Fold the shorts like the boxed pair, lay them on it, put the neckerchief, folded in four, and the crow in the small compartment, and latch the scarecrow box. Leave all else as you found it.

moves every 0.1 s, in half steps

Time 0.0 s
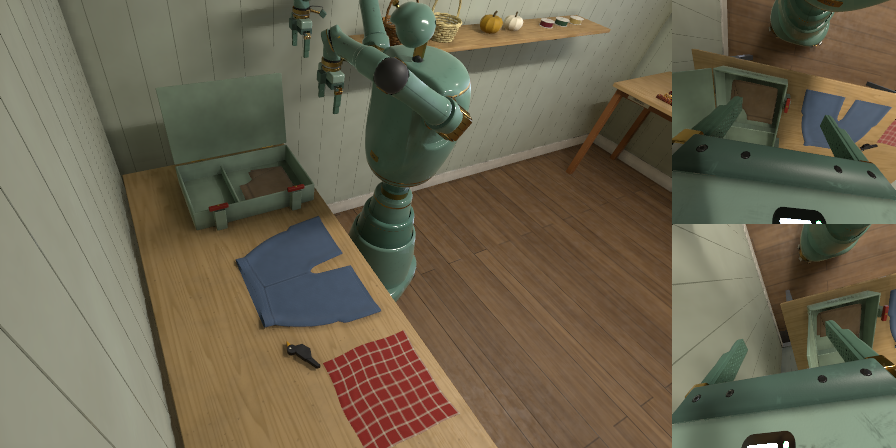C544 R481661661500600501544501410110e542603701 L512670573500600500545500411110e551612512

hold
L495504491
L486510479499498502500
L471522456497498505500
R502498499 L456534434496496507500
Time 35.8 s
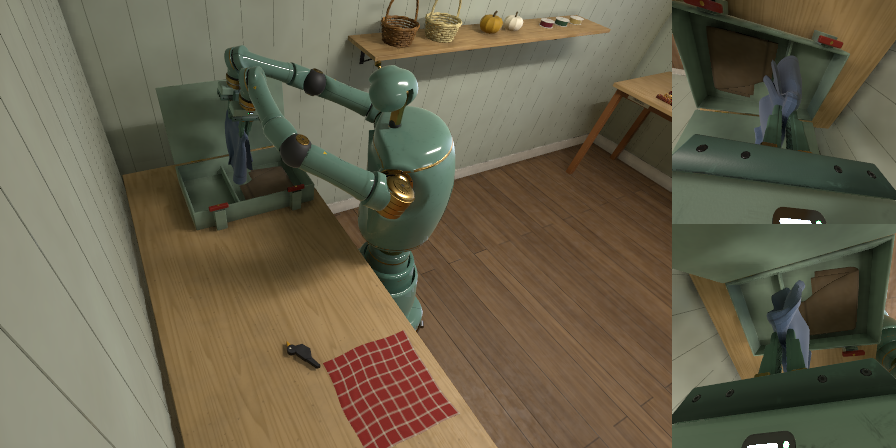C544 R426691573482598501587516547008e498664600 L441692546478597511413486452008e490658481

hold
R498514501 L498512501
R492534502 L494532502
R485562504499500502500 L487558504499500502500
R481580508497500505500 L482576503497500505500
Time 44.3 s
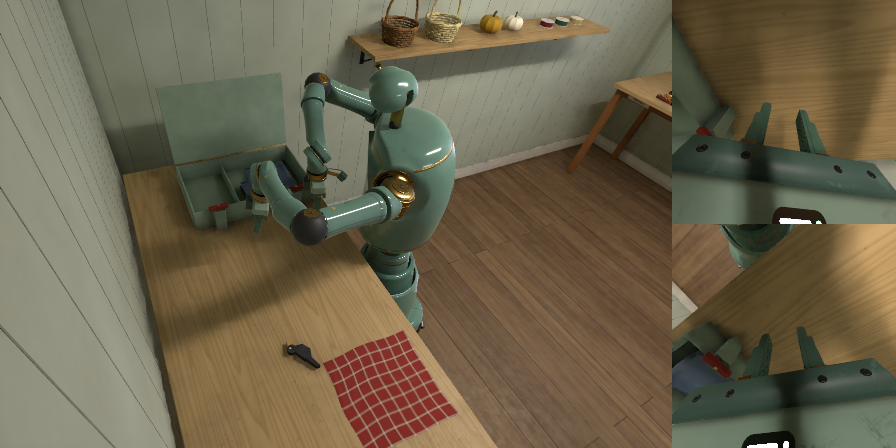C544 R508734510505600502514502401035e502657577 L460739484486599498515500401036e503674423

B493513504
B491516505
B489519507
B488523508
B486526508
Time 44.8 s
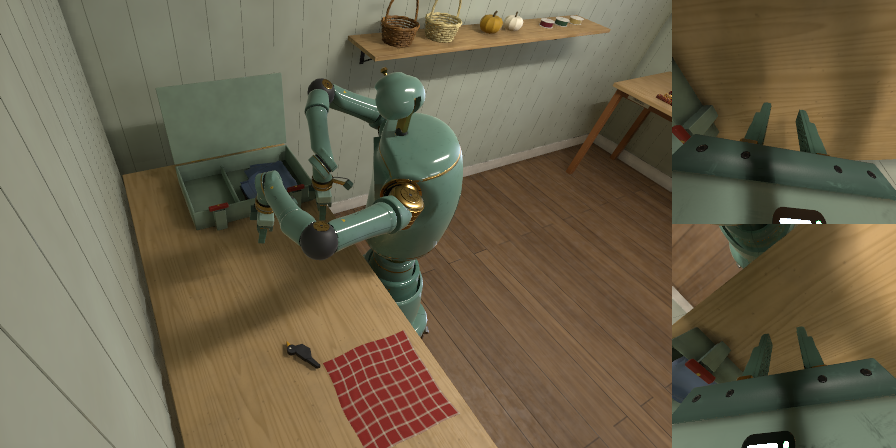C544 R513734498505600502517502401035e505657566 L465739471486599497517500401036e510674411

R500500500 B484528509
B483531510
B482534511
B480536512
B479538512
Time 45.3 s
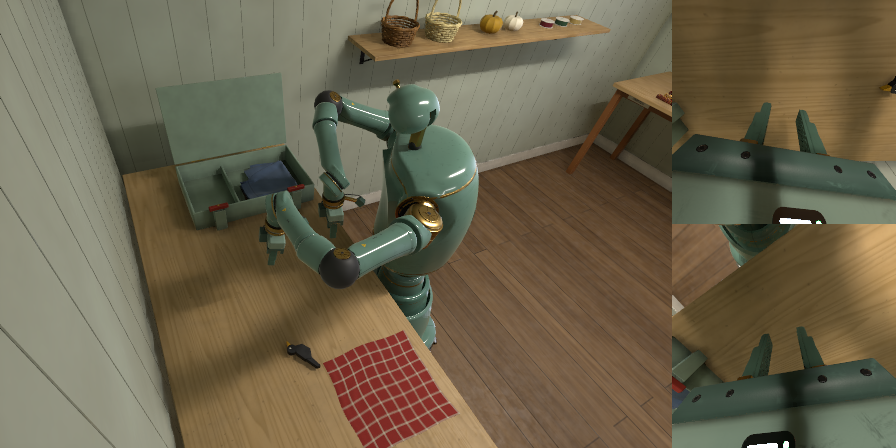C544 R521734480505600503520502402035e512657545 L474739451486599497520500402036e523674390

B478539513
B477541514
B477543514
B476544514
B475544514
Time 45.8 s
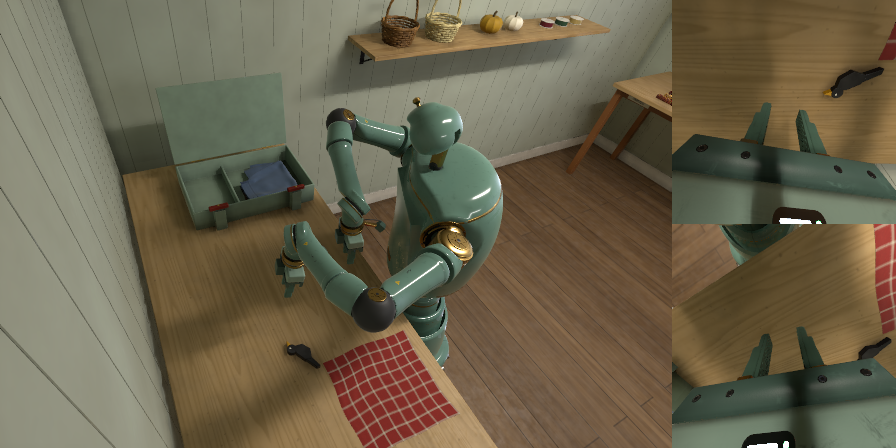C544 R536734451505600503525502403035e523657518 L491739420486599496525500403036e541674364

B475545515
B475546515
B475546515
B475545515
B475545515
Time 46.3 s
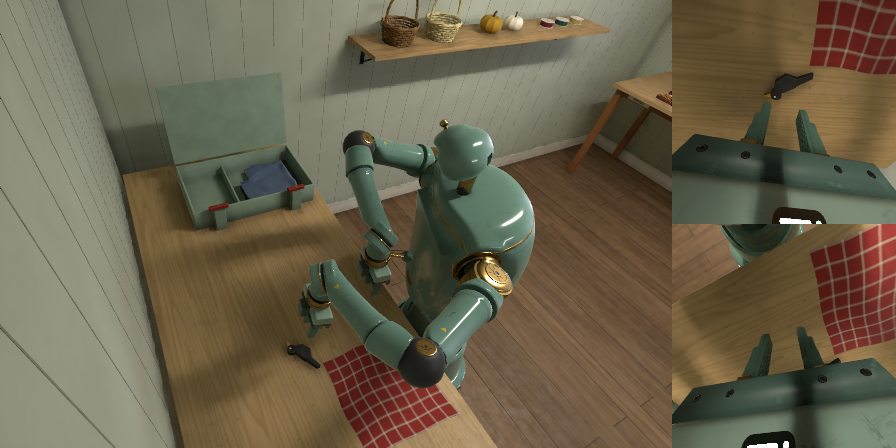C544 R553734423505600503531502405035e535657489 L509739389486599496531500405036e563674336

B475545514
B475544514
B476542514
B478541514
B478540513
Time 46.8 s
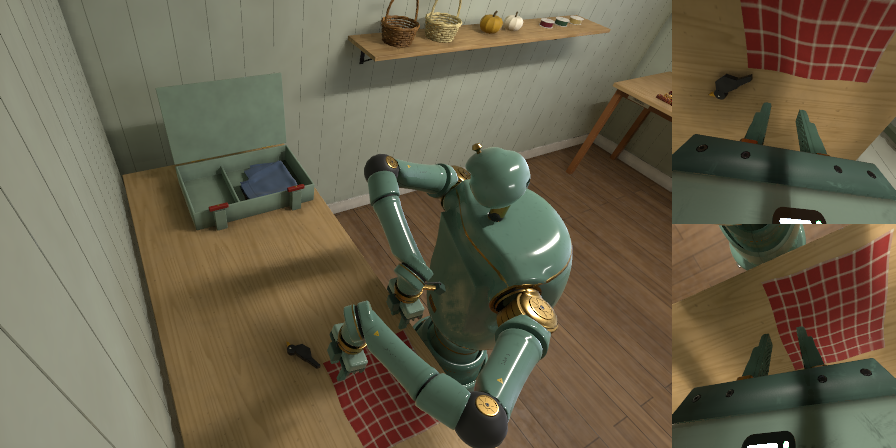C544 R569734400504600504535502406035e549657462 L527739364486599495535500406036e584674311

B479538512
B481535511
B482533511
B483531510
B484528509
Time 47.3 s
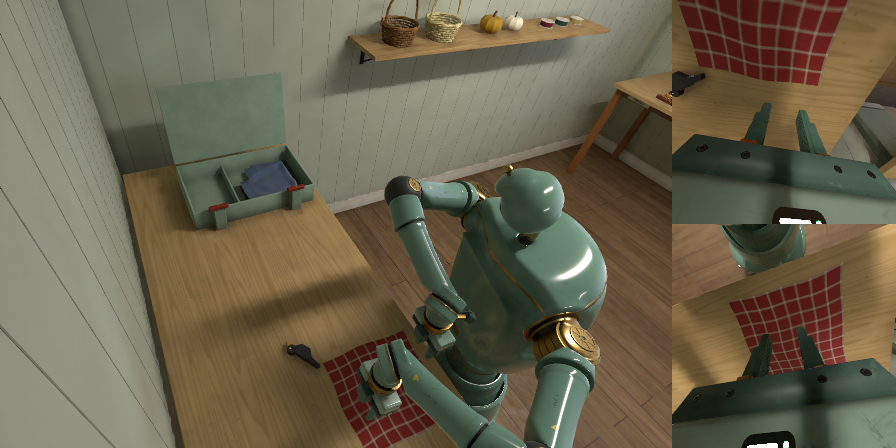C544 R585734377504600504540502408035e561657441 L545739339487599494540500408036e603674292

B486526509
B488523508
B489519506
B491516505
B493513504
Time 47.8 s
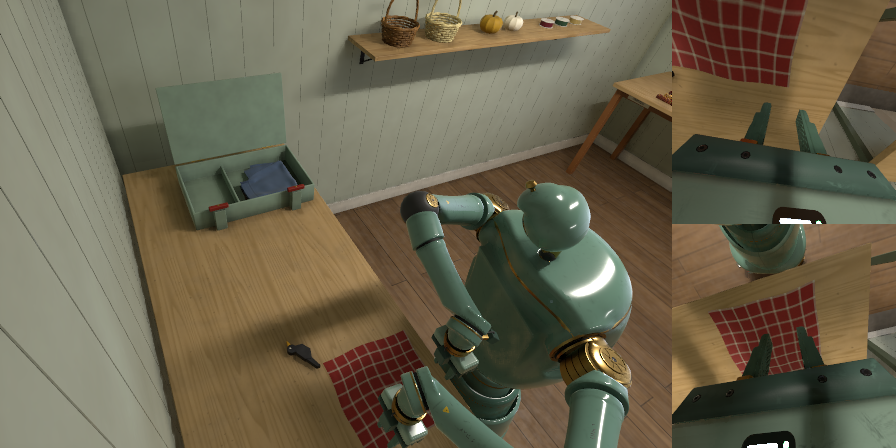C544 R595734365504600504542502409035e569657428 L556739326487599494542500409036e615674280

B495510503
B497507502
hold
hold
hold
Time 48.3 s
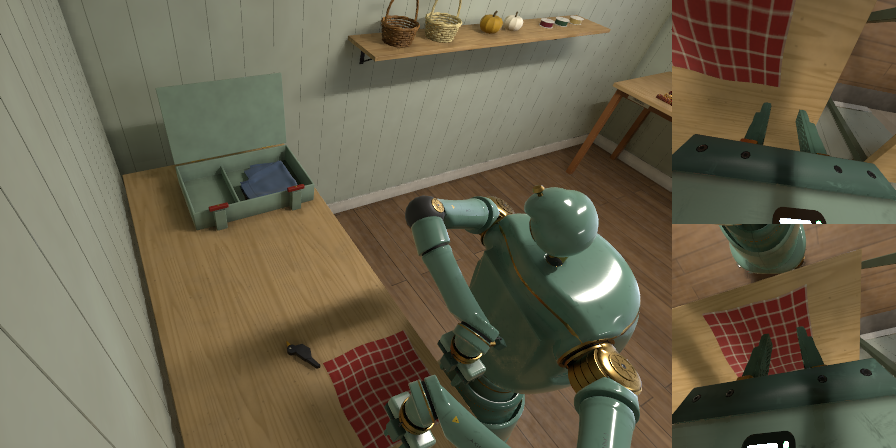C544 R597734362504600504543502410035e571657424 L558739322487599494543500410036e618674277

R505512496 L501510502
R511530488501500498505 L501524504500500500505
R515552481503500495500 L500544508
R519568478501500496500 L499558511500498500500
R522576475501498496500 L499566511
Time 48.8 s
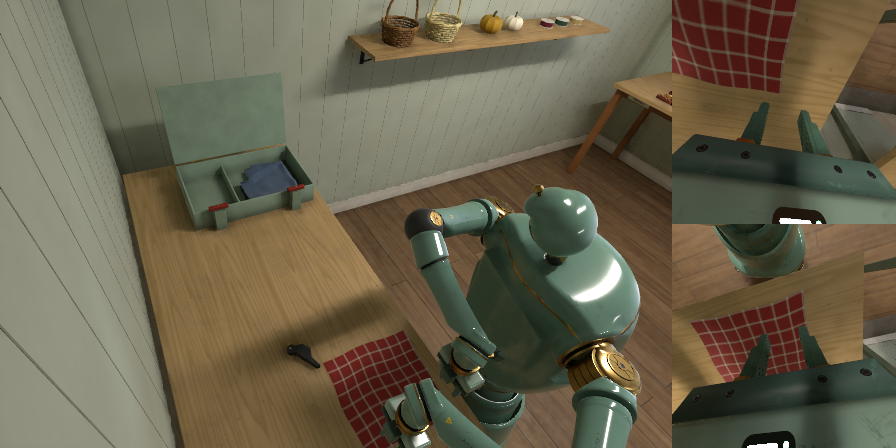C544 R600745358507600505543502410040e572664419 L558748324487599494543500410041e615679278

R523578472503498495500 L501568510
R525578472503500495500e505584467 L501568510
R526576474500500494500e502598477 L500566513500498500500
R519568480e504590484 L499558511
R513554486499500498500e505572490 L500548506
